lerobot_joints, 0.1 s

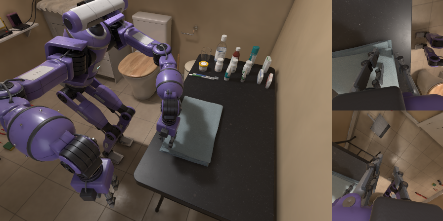R joints 116 108 -86 75 -75 89 -116, 540 -600 200, 0 0 -100, -94 -34 0, 40. L joints 124 11 -84 52 96 -83 -21, 607 -231 43, -7 0 -100, -100 -4 7, 40. Torso joints 304. Camera 811 -735 833, -26 64 -72, 93 38 0
{"right_j1.pos": 116.4, "right_j2.pos": 108.1, "right_j3.pos": -85.7, "right_j4.pos": 75.4, "right_j5.pos": -74.8, "right_j6.pos": 88.8, "right_j7.pos": -116.4, "right_grip.pos": 31, "left_j1.pos": 123.9, "left_j2.pos": 11.2, "left_j3.pos": -83.8, "left_j4.pos": 51.7, "left_j5.pos": 95.6, "left_j6.pos": -83.4, "left_j7.pos": -21.0, "left_grip.pos": 31, "t1.pos": 303.6}

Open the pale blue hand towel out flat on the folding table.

{"right_j1.pos": 116.3, "right_j2.pos": 108.1, "right_j3.pos": -85.7, "right_j4.pos": 75.3, "right_j5.pos": -74.8, "right_j6.pos": 88.8, "right_j7.pos": -116.5, "right_grip.pos": 31, "left_j1.pos": 123.5, "left_j2.pos": 10.6, "left_j3.pos": -83.9, "left_j4.pos": 50.5, "left_j5.pos": 95.3, "left_j6.pos": -83.2, "left_j7.pos": -21.8, "left_grip.pos": 25, "t1.pos": 303.6}
